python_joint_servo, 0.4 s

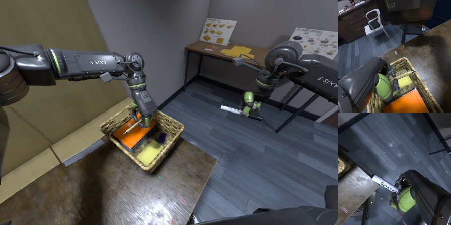R joints 104 73 -90 110 -83 101 -106, 373 -331 1002, -48 35 -81, 65 -47 -59, 3, tips 17 33 106, 19 58 108, 6 45 63, -10 43 56, -22 42 51. L joints 112 14 -117 79 -36 87 100, 413 62 977, -6 35 -94, 73 65 20, 0, tips 18 -35 106, 19 -55 108, 6 -44 66, -10 -42 59, -22 -40 54. Torso joints 380. Base. Head -8 46. Camera 104 -16 1350, 69 -9 -72, -14 -99 0
right.servo_j([1.811, 1.282, -1.567, 1.925, -1.440, 1.760, -1.856])
right.gripper.move(0.003)
right.move_thumb(0.017, 0.033, 0.106)
right.move_index(0.019, 0.058, 0.108)
right.move_middle(0.006, 0.045, 0.063)
right.move_ring(-0.010, 0.043, 0.056)
right.move_little(-0.022, 0.042, 0.051)
left.servo_j([1.953, 0.251, -2.044, 1.373, -0.631, 1.517, 1.744])
left.gripper.move(0.000)
left.move_thumb(0.018, -0.035, 0.106)
left.move_index(0.019, -0.055, 0.108)
left.move_middle(0.006, -0.044, 0.066)
left.move_ring(-0.010, -0.042, 0.059)
left.move_little(-0.022, -0.040, 0.054)
torso.move(0.380)
base.move(0.000, 0.000, 0.000)
head.move(-0.139, 0.801)

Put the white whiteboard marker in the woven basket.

right.servo_j([1.810, 1.282, -1.567, 1.925, -1.441, 1.760, -1.856])
right.gripper.move(0.000)
right.move_thumb(0.017, 0.036, 0.105)
right.move_index(0.020, 0.052, 0.105)
right.move_middle(0.006, 0.045, 0.062)
right.move_ring(-0.010, 0.044, 0.056)
right.move_little(-0.021, 0.041, 0.052)
left.move_thumb(0.019, -0.038, 0.105)
left.move_index(0.020, -0.052, 0.106)
left.move_middle(0.006, -0.045, 0.065)
left.move_ring(-0.010, -0.041, 0.059)
base.move(0.002, -0.005, -0.017)
head.move(-0.137, 0.801)
